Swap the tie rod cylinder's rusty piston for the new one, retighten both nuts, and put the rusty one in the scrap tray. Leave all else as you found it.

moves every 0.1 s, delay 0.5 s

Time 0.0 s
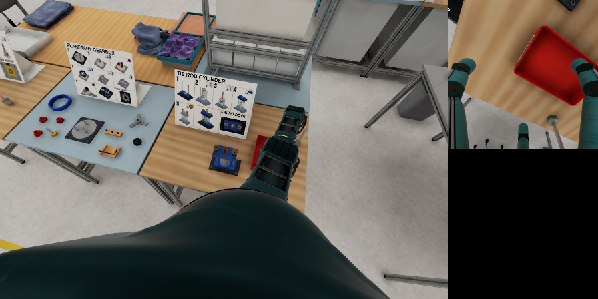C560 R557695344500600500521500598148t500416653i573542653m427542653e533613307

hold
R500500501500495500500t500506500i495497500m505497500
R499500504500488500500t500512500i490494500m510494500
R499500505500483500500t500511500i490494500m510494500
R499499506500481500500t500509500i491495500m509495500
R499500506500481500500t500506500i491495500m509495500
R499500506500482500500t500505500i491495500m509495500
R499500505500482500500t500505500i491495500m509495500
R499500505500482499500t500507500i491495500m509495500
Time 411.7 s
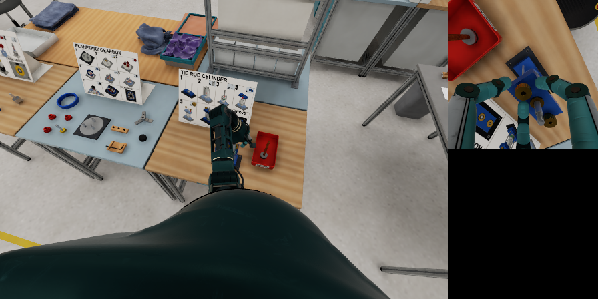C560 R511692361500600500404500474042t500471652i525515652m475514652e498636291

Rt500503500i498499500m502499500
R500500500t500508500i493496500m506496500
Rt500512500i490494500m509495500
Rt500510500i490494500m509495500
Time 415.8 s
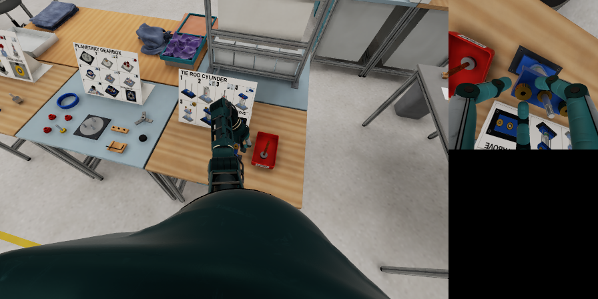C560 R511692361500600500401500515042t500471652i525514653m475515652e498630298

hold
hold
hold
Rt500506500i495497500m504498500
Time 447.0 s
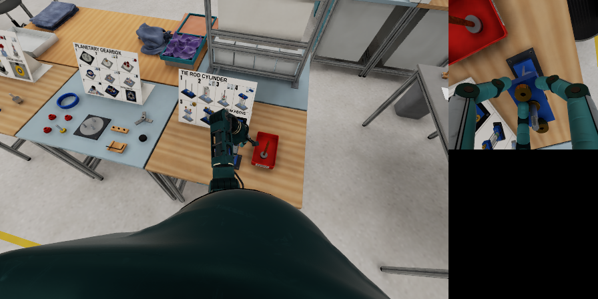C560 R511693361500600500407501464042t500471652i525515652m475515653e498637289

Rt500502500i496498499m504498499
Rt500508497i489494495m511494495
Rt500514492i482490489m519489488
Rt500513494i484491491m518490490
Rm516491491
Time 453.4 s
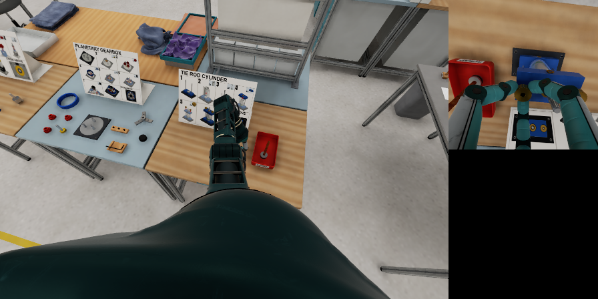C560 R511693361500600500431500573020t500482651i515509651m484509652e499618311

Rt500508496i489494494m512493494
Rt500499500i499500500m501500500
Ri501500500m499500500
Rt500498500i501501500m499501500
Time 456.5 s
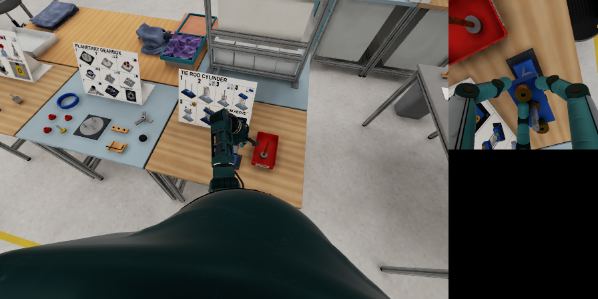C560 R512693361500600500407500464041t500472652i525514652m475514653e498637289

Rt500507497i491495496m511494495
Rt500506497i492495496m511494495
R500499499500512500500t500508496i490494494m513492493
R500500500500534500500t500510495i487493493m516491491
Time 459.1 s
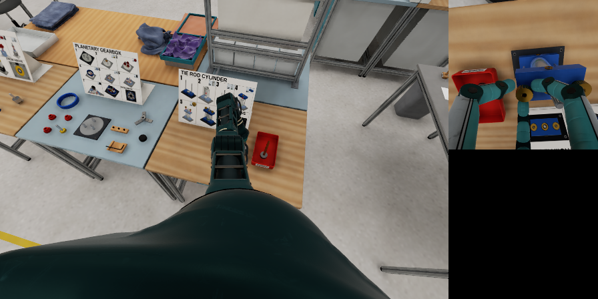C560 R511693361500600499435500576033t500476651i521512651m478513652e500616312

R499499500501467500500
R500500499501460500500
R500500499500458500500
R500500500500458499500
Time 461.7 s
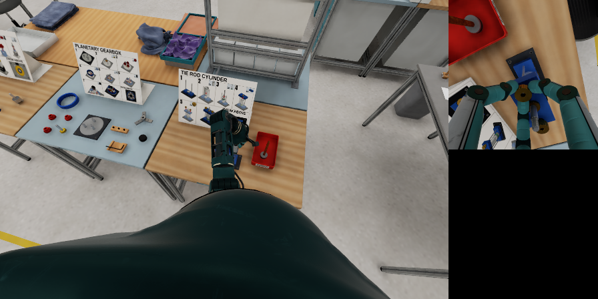C560 R511693361500600500406500466020t500483652i515509652m483510652e498637289

R501499500499542500500t500519490i479487486m523486485
R501499500499521500500
Rt500516492i481489489m520488488
Rt500518491i480488487m522487486
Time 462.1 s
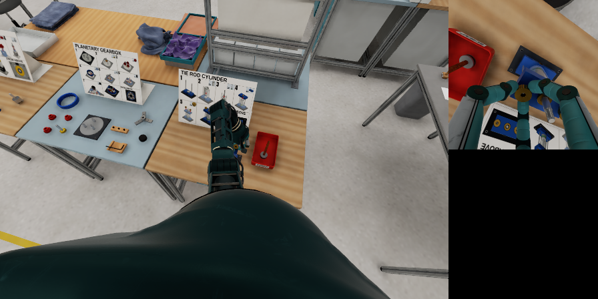C560 R511693361500600500411500546020t500483652i515509652m484509652e498625304

Rt500516492i481489489m520488488
Rt500508496i490494495m510494495
Rt500499500i499500500m501500500
Ri501500500m499500500
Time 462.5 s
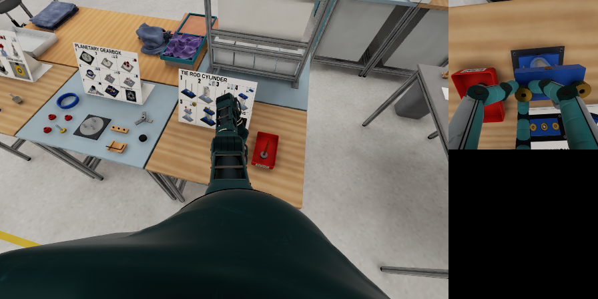C560 R511693361500600500435501576019t500483652i515509652m484509652e500617311

Rt500499500i501501500m499501500
Rt500498499i501501499m499501499
Ri502501499m498501499
Rt500491500i507504500m493504500
Ri509505500
Rt500493501i506503501
hold
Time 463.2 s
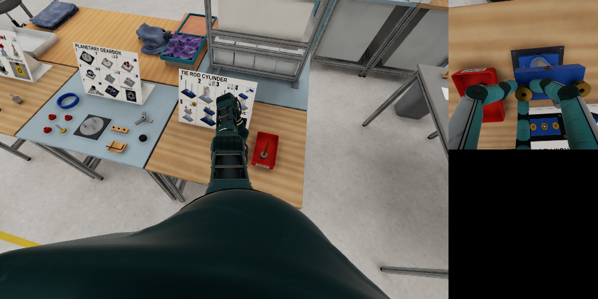C560 R511693361500600500435500576024t500481652i518510652m482511653e500616312

R499499500500496500500
R500497500500488500500
R500497500500478500500
R500499500500467500500
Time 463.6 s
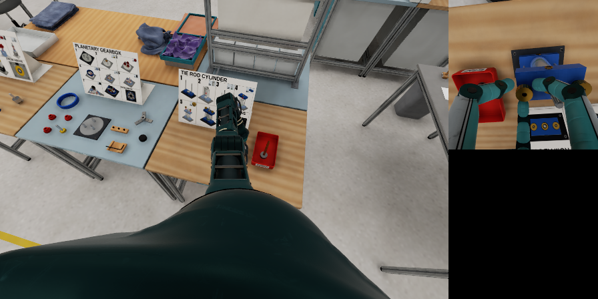C560 R511693361500600500435500576039t500473652i524514652m476514652e500616312

R500500499500460500500
R500500499500458500500
R500500499501458500500
R500501499501458500500
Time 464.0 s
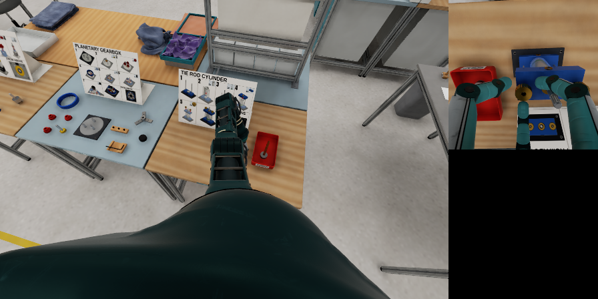C560 R511693361500600500429500570042t500471653i526515653m475515653e499619310

R500502499500463500500
R500503500500473499500
R500503500500484500500
R500502500500493500500
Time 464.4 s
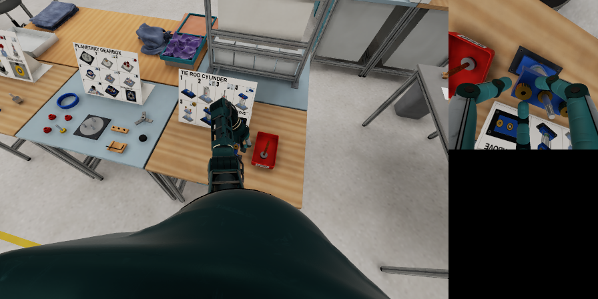C560 R511692361500600500401500515042t500471653i525515653m475515653e498631297

hold
hold
Rt500503500i497498500m503499500
Rt500509500i492496500m507496500
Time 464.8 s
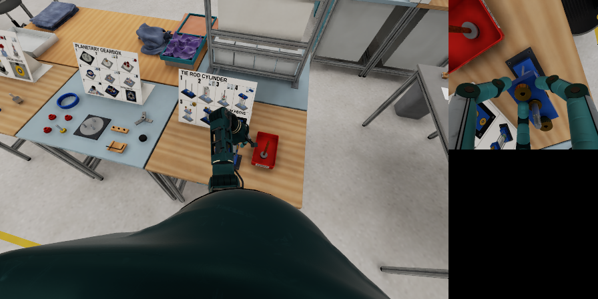C560 R511693361500600500406500467042t500471653i525515653m475515653e498637290

Rt500513500i489494500m510494500
Rt500502499i497498499m503498499
Rt500508496i489494495m511494495
Rt500514493i482490490m519489490
R500500500500504500500t500517493i480488489m521488489
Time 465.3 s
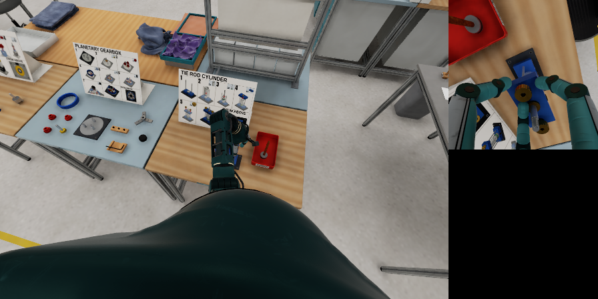C560 R511693361500600500407500464039t500473653i524514653m476514653e498637289

R500499500500523500500t500512495i485491492m516491492
R500499500500543500500m516491491
R500500500500552500500t500512494i484491491m517490490
R500499500500554500500t500514493i482490489m520489489
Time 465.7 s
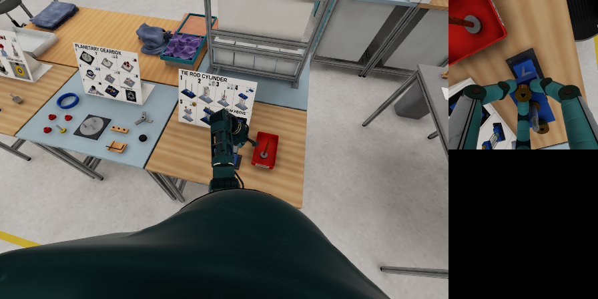C560 R511693361500600500407500464022t500481651i516509651m482510652e498637289

R500499500500555500500t500516492i480488487m521488487
R501499500500551500500t500517491i479488486m522487486
R501498500499532500500i479488487
hold
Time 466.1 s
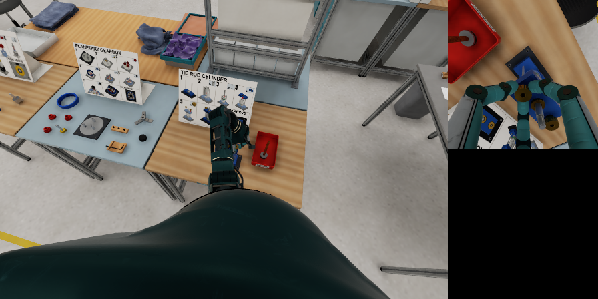C560 R511693361500600500400500506020t500482651i515509651m483510652e497630298

R501499499500502500500
hold
hold
Rt500513494i483491491m517490490
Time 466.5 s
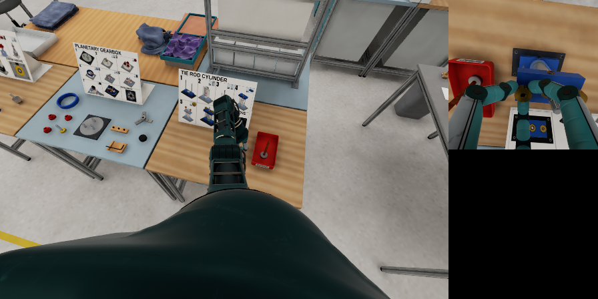C560 R511693361500600500432500573020t500483651i515509651m484510651e500617311

Rt500504498i494497497m506496497
Rt500499500i501500500m499500500
Rt500499500
R501499500t500498500i501501500m499501500
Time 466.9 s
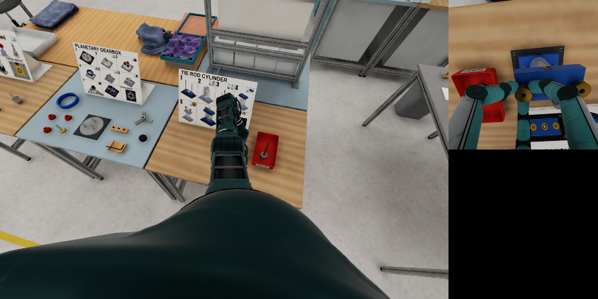C560 R511693361500600500435500576020t500483651i515509651m483510651e500617311

Rt500498500i501501500m499501500
Rt500494500i505503499m495503499
R500500500t500492501i507504500m494504500
Rt500493501i507504500
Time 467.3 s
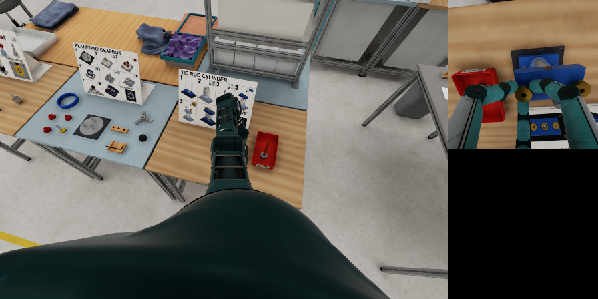C560 R511693361500600500435500576024t500481651i517510652m482511652e500617311

Rt500495501i504502501
R500500500500498500500
R500498500500492500500
R499497500500484500500
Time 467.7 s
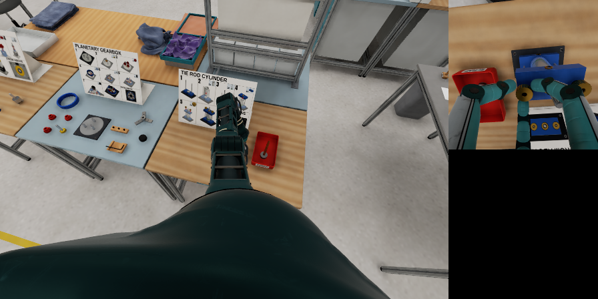C560 R511693361500600500435500576030t500477651i520512652m479512651e500617312

R499499500500472500500
R500500500500463500500
R500500499500459500500
R500500500501458500500
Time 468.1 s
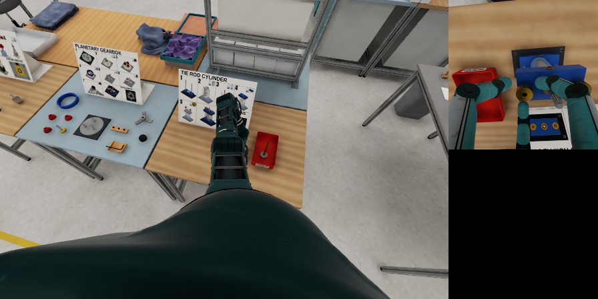C560 R511693361500600500431500573042t500471653i525515652m475514652e500618311

R500500500501458500500
R500500499500459500500
R501502499500468499500
R501503500500478500500
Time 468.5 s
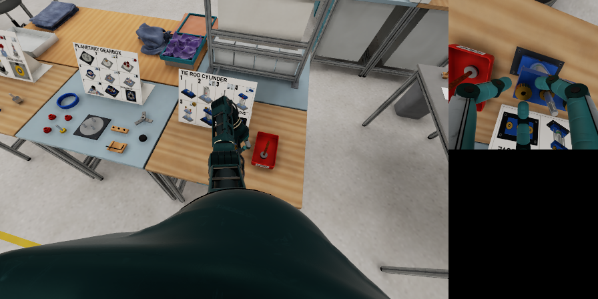C560 R511692361500600500407500538042t500471653i525515652m475514652e498625304

R500502500500489500500
R500501500
hold
hold
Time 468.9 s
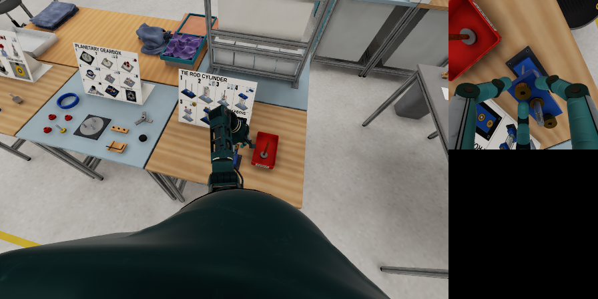C560 R511692361500600500403500478042t500471653i525515652m475514652e498634293

Rt500503500i498499500m501499501
Rt500509500i493496500m506496501
R500500500t500512500i490494500m510494500
Rt500506500i495497500m506497500
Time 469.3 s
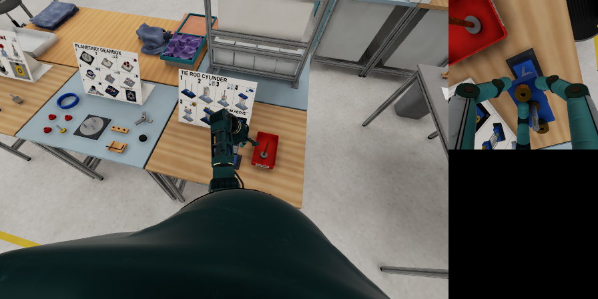C560 R511693361500600500407500464042t500471653i525515652m475514652e498637289

Rt500506498i492495497m508495497
Rt500512494i485491492m516491491
Rt500519490i478487486m524486485
Rt500513494i486492492m517490491
R500499500500503500500t500512494
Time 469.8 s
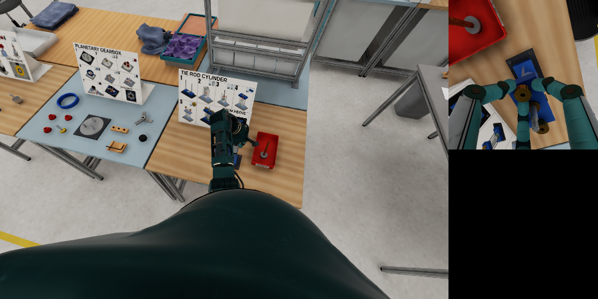C560 R511693361500600500407500464025t500480653i518510653m481511653e498637289

R500499500500522500500
R500500500500543501500m516490491
R500500501500553500500t500513494i486492492m518489490
R500499501500555500500t500515492i484491490m520488488
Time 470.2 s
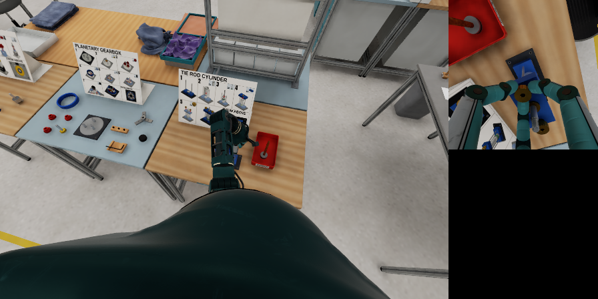C560 R511693361500600500407500464020t500482652i515508651m483510652e498637289

R500499501500555500500t500516492i482489489m522487487
R501499501499551500500t500517491i481489488m523486486
R501499500499532500500m522486486
Rm522486486
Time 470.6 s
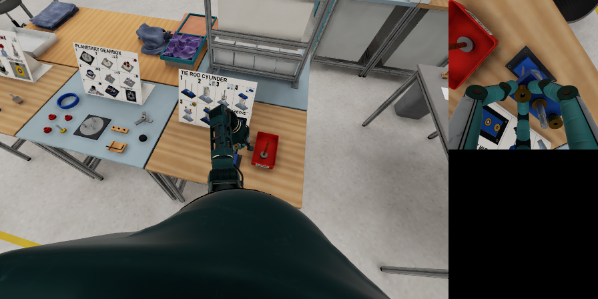C560 R511694361499600500400499506020t500482652i515509651m483510652e498633295

hold
hold
R501499500500500500500t500509496i490494495m512493494
Rt500499500i499500500m501500500
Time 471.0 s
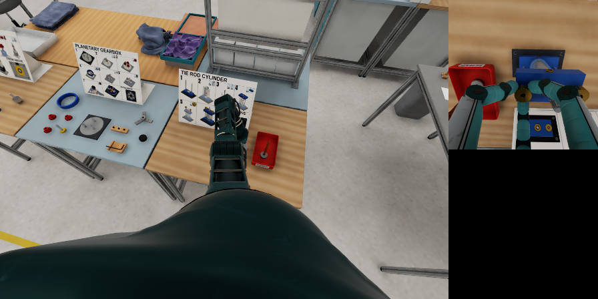C560 R511694361500600500434500575020t500482651i515509651m483510652e500617311

Ri501500500m499500500
R501499500t500498500i501501500m499501500
Ri501501499m499501499
Rt500497499i501501499m498501499
